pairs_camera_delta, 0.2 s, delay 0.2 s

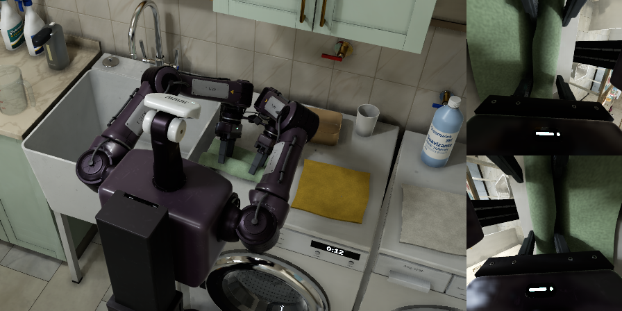R 69 48 1834, -43 89 14, 33 1 94, 37. L -27 12 1867, -17 98 11, -34 4 -94, 50. Base. Camera 1361, 1 -71 -70

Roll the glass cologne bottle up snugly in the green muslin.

R: position x=+0 y=+0 z=+0 grip=-8 | L: position x=+0 y=-4 z=+0 rotation rx=+1.3 ry=+0.5 rz=-0.5 grip=+1 | base forward=+0 left=+0 turn_left=+0.0
